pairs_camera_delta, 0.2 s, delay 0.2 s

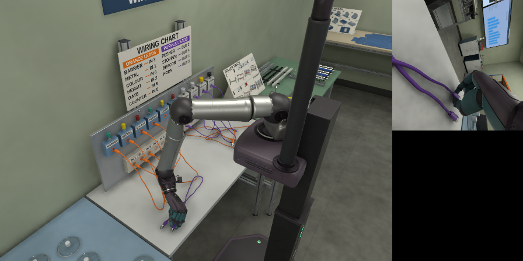R -94 406 1233, -27 96 5, 82 25 -51, 0, tips 12 36 122, 16 60 124, 7 44 65, -10 40 58, -21 40 53. Base. Camera 1055, 0 -82 -58

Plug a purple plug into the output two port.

position x=+11 y=-56 z=-16 rotation rx=+0.9 ry=+2.6 rz=+3.2 grip=-1 thumb thumb_x=+4 thumb_y=+19 thumb_z=-7 index index_x=+5 index_y=-23 index_z=-9 middle middle_x=+0 middle_y=+2 middle_z=-2 ring ring_x=+0 ring_y=+1 ring_z=-1 little little_x=+0 little_y=+1 little_z=-1 | base forward=+0 left=+0 turn_left=+0.0
